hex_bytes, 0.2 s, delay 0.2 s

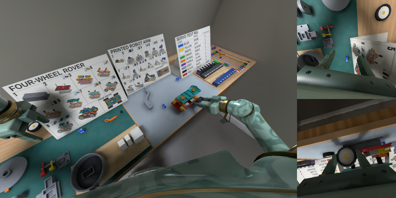R 316 488 366, -49 58 65, -80 0 -60, 56. L -432 390 151, 0 100 0, -27 0 96, 69. Base. Camera 535, 0 78 62, 100 0 0

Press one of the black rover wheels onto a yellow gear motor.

7F18008158008008009188008008008008008005FB7FE8007FD
